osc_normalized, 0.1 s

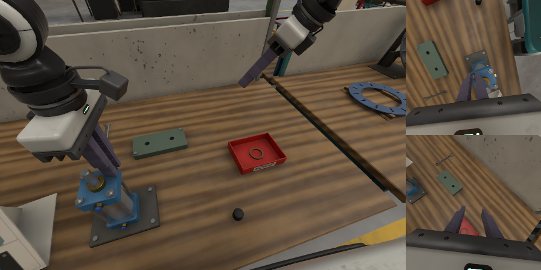R 539 -226 259, 35 35 -87, 70 -71 0, 50. L 366 133 190, 0 0 -100, -99 12 0, 12. Base. Camera 147 -16 493, 66 -14 -74, -20 -98 0

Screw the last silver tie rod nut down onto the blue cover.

[0.000, 0.000, 0.000, 0.000, 0.000, 0.000, 0.22, 0.003, -0.001, 0.000, 0.002, 0.001, -0.317, 1.00, 0.000, 0.000, 0.000]
